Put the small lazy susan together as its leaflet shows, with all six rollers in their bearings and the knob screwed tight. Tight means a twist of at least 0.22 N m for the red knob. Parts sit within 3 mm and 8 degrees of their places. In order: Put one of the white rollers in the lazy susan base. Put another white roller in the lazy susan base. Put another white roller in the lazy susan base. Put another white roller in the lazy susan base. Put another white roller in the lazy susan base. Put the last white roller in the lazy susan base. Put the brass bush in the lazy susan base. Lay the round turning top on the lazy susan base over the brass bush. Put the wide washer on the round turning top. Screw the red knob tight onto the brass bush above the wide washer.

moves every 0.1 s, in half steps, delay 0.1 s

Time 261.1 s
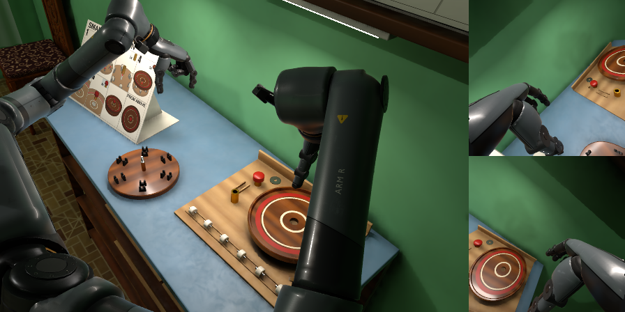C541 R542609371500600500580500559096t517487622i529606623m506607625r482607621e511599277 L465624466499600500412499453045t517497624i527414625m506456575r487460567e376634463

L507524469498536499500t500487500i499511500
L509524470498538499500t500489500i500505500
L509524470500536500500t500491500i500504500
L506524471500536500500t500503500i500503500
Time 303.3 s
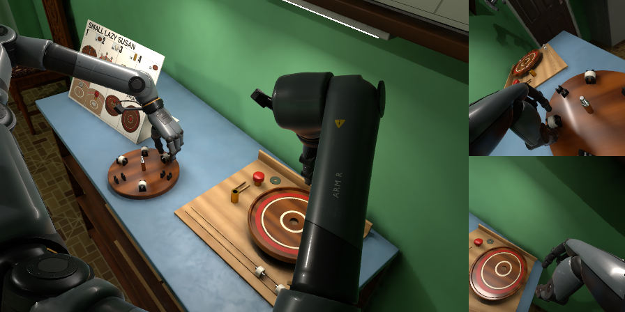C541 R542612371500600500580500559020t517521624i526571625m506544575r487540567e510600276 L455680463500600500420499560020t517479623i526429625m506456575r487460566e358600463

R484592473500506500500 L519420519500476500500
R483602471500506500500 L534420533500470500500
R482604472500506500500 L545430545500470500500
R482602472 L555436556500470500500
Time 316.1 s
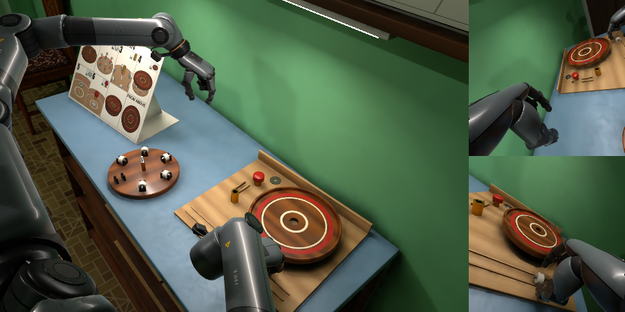C541 R521684366511599511586485548020t517521623i526572625m506544575r487540567e504610265 L480645487500600500401500514020t517479623i526428625m506456575r487460566e371594465

R500512500
R500504500
hold
hold
Rt500503500i500497500
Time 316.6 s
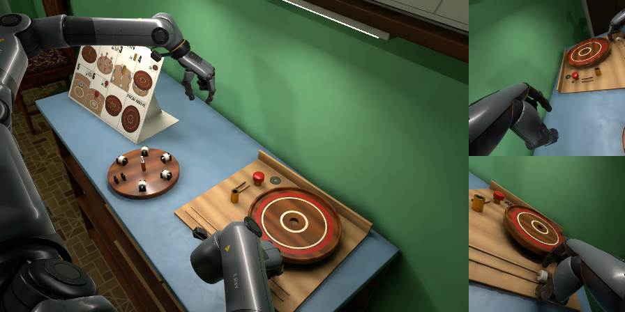C541 R521686366511599511586485548020t517521623i526572625m506544575r487540567e505611265 L480645487500600500401500514020t517479623i526428625m506456575r487460566e371594465

Rt500505500i500495500
hold
Rt500504500i500495500
Rt500504500i500495500
Ri500495500
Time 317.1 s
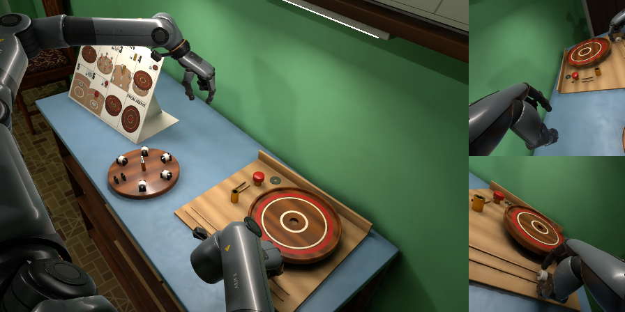C541 R521686366511599511586485548012t517526623i525566625m506544575r487540567e505611265 L480645487500600500401500514020t517479623i526428625m506456575r487460566e371594465

Rt500504500i500495500
Rt500504500
Rt500503499i500496499
Rt500508498i499491497m500500498r500500498
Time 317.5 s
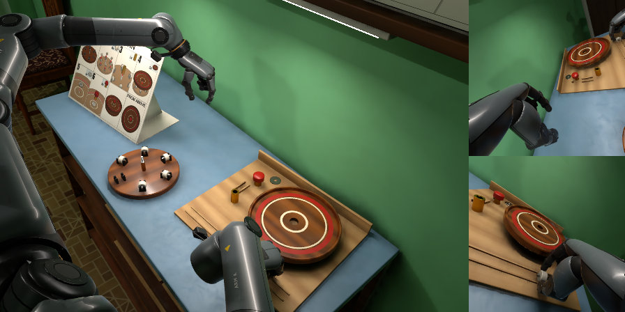C541 R521685366511599511586485548008t517528624i525562625m506544575r487540567e505611265 L480645487500600500401500514020t517479623i526428625m506456575r487460566e371594465

Rt502514496i499485494m500500497r500500497
Rt502515496i499485494m500500497
R498498499t503516495i499484494m500500497r500500497
R498494499i499485495m500500497r500500497
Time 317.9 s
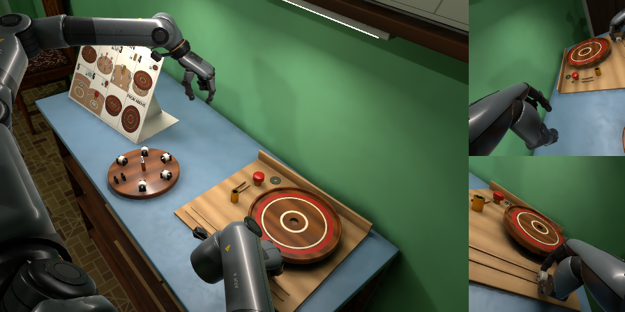C541 R521685366511599511586485548006t516530623i525560625m506544572r487540564e505611265 L480645487500600500401500514020t517479623i526428625m506456575r487460566e371594465

R498488499m500500497r500500497
R500472500500498500500t503515496m500500497r500500497
R499454502500494500500
R486434510499484502500i499484494m500500497r500501497
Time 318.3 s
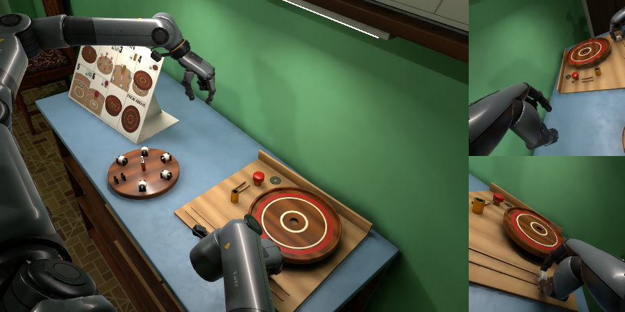C541 R521681366511599511586485549005t515530623i525561625m506544568r487540560e504607264 L480645487500600500401500514020t517479623i526428625m506456575r487460566e371594465

R469426523496474502500
R447440543496468502500m500500497
R429464557498466503500t505515496m500501498r500501499
R420486563498466503500
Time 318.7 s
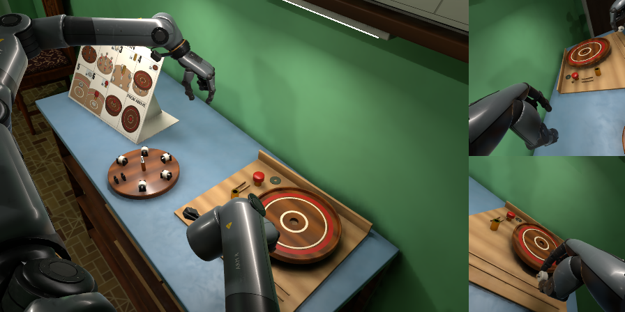C541 R513668373508599510575487565005t515530623i525561625m506544565r487541557e505604266 L480645487500600500401500514020t517479623i526428625m506456575r487460566e371594465

R418498564496466502500
R416500563497466501500
R415498565499466502500
R415498565498466503500
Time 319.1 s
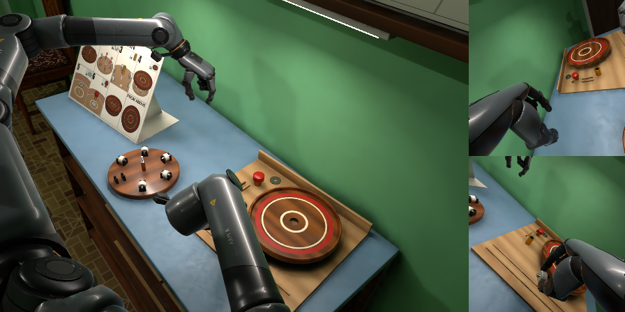C541 R497667385504599510559490580006t516530623i525561625m506545564r487542557e511611276 L480645487500600500401500514020t517479623i526428625m506456575r487460566e371594465

R416502563496466502500
R418502564497466501500
R416500566497466501500
R415498565497466501500
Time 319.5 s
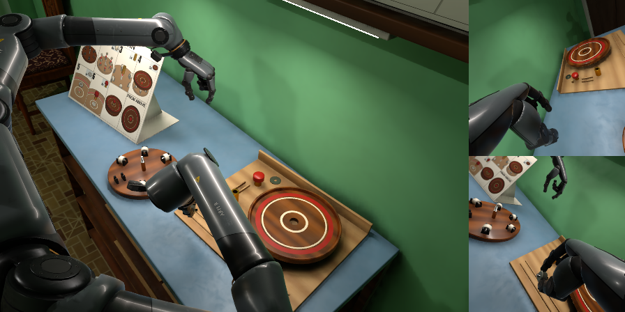C541 R478667399501600508536492593006t516530623i525561625m506545564r487542557e516619296 L480645487500600500401500514020t517479623i526428625m506456575r487460566e371594465

R414498562497466501500
R415500560497466501500
R418502564498466499500
R418502564498466499500
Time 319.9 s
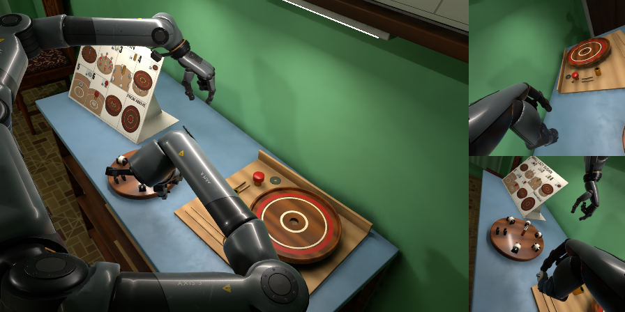C541 R460667413499600505511496599006t516530623i525561625m506545564r487542557e515622318 L480645487500600500401500514020t517479623i526428625m506456575r487460566e371594465

R417500561497466501500
R417500561497466501500
R415502560500468500500
R415506560500468500500
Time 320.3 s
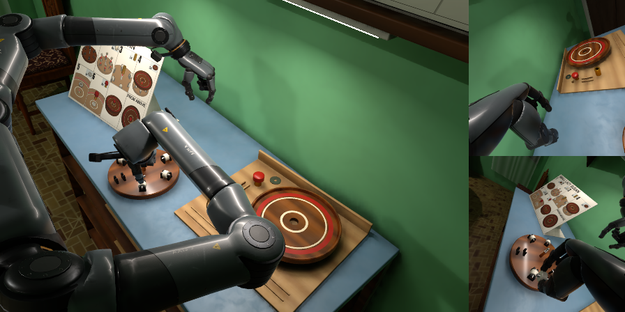C541 R442667427499600501485499599006t516530623i525561625m506545564r487542557e509623338 L480645487500600500401500514020t517479623i526428625m506456575r487460566e371594465

R422516557498468499500e446514572
R446532542498474499500
R472542522500482500500
R492536509502490501500
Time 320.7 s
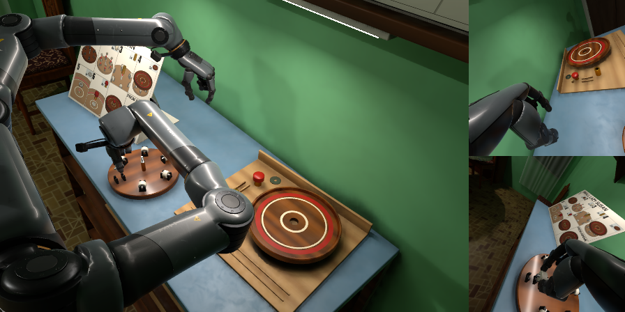C541 R425673439501600499462501592006t517530623i525561625m506545564r487542557e497626354 L479645487500600500401500514020t517479623i526428625m506456575r487460566e371594465

R502522501
R501512498
hold
hold
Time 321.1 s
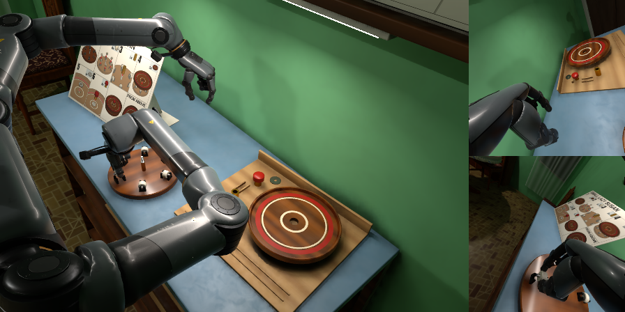C541 R424677439500600500459500591006t517530623i525561625m506545564r487542557e497628354 L480645487500600500401500514020t517479623i526428625m506456575r487460566e371594465

hold
R502500501500506500500
R501504503503510499500
R501508503
